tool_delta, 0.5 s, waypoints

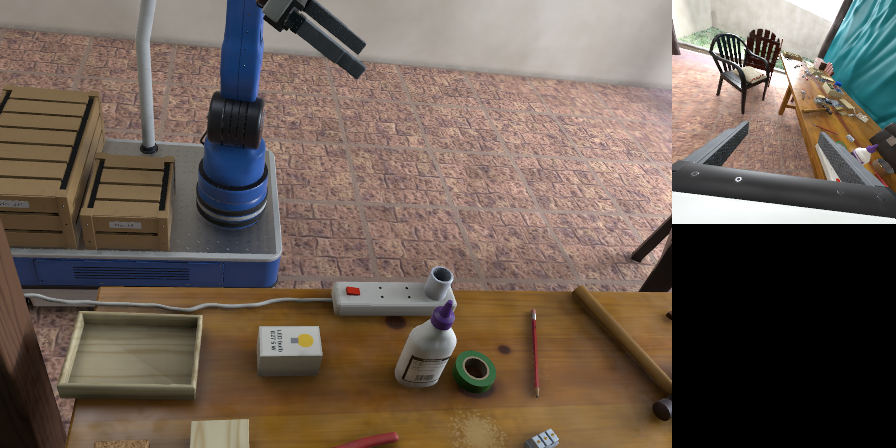R 109 445 903, 87 46 -15, -7 -18 -98, 128. Camera 726, 11 67 73, 99 -16 0

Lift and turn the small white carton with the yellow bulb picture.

R491517504505495485460
